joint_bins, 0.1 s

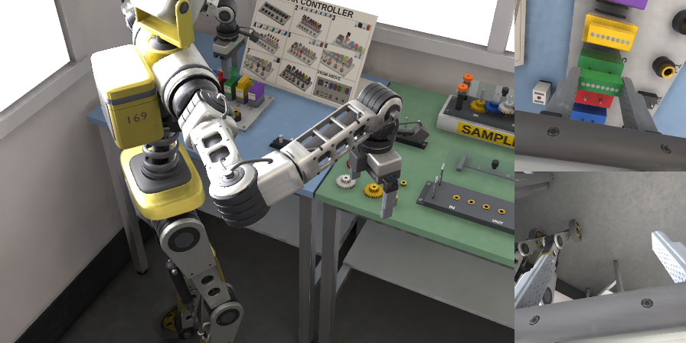R joints 50 104 -33 110 105 -104 12, 290 -475 352, 0 0 -100, 0 -100 0, 110. L joints 27 88 -50 116 77 -70 -22, 317 405 105, 0 0 -100, -78 -62 0, 43. Torso joints 482. Base. Camera -230 -1254 1232, 26 70 -67, 92 -38 -4

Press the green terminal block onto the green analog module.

128 128 128 128 128 128 128 255 127 126 127 127 126 129 128 78 128 128 128 128
